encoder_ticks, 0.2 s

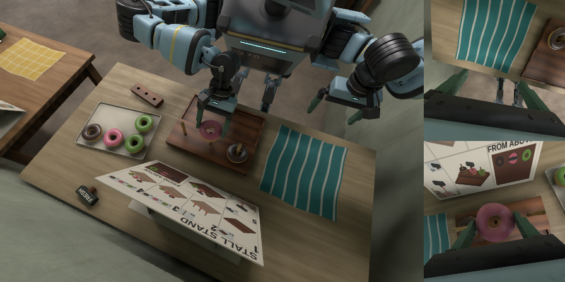R joints 146 27 -98 113 79 -83 91, 535 -78 952, 50 -2 -87, -6 -100 -1, 80. L joints 145 57 -78 119 -64 110 -112, 402 261 1025, 0 0 -100, 0 -100 0, 110. Torso joints 305. Base. Camera 821 25 1509, -40 -14 -91, -34 94 0
3709,2351,930,3333,2946,1099,3079,80,3693,2697,1165,3406,1317,3294,774,110,305,0,0,2048

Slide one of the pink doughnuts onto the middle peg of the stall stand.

3698,2354,924,3339,2932,1104,3085,78,3693,2697,1165,3406,1317,3294,774,110,305,0,0,2048
